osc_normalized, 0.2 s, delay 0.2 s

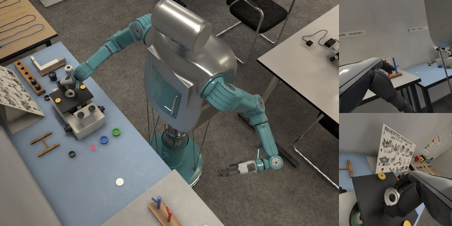R 415 -419 179, 6 3 -100, 50 -86 1, 51, tips 15 13 124, 21 79 125, 4 78 125. L 45 399 150, 46 -58 -67, -83 -1 -55, 96, tips 15 12 123, 21 -106 124, 4 -106 125. Base. Camera 665 602 1471, -38 -39 -84, -77 63 6

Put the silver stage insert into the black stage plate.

[0.006, 0.003, -0.008, -0.033, 0.058, 0.000, 0.25, 0.000, 0.000, 0.000, 0.000, 0.000, 0.000, 0.000, 0.000, 0.000, 0.000, 0.000, 0.000, 0.000, 0.000, 0.000, -1.00, 0.000, 0.000, 0.000, 0.000, 0.000, 0.000, 0.000, 0.000, 0.000, 0.000, 0.000, 0.000]
